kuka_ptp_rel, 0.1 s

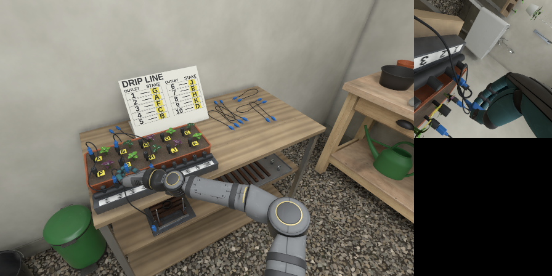R joints -129 -78 -97 98 -8 0 -155, 655 148 988, 97 14 -18, -14 99 0, 8, tips 14 28 104, 18 48 105, 4 48 105. Torso joints 504. Base. Camera 73 107 1544, 71 -32 -63, -41 -91 0

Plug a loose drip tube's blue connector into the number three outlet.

PTP_REL {A1 -0.54, A2 -1.30, A3 -0.05, A4 -0.90, A5 -0.77, A6 0.19, A7 -0.44}
GRIP(0.0)
